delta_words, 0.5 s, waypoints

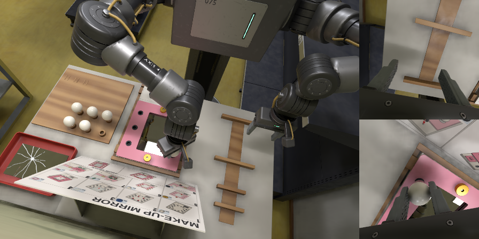R 51 694 249, 0 100 0, -85 0 -53, 35. L 343 635 301, 0 100 0, -97 0 23, 74. Base. Camera 767, 9 88 47, 100 -10 0

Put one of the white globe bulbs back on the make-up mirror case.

R left 1 down 4 away 2 tipaway 0 close 6 L right 0 B500500500
